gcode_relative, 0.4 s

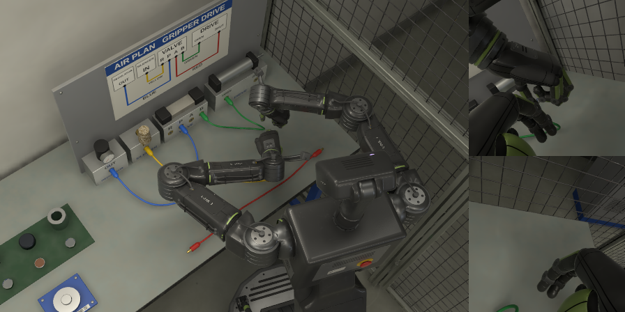R 537 -4 137, 18 18 -97, -13 -97 -20, 30, tips 15 24 125, 24 69 125, 6 70 125, -10 40 66, -22 39 59. L 419 18 151, 23 -29 -93, -97 6 -25, 30, tips 15 -24 124, 24 -69 125, 6 -69 125, -10 -40 66, -21 -39 60. Base. Camera -433 546 1856, 44 -20 -88, -30 -95 6

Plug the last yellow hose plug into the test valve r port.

T1 G91 G1 X0.0 Y0.0 Z0.0 A0.0 B0.0 C0.0 S29.8
T2 G91 G1 X-29.8 Y20.0 Z-48.2 A1.5 B2.1 C0.5 S29.7
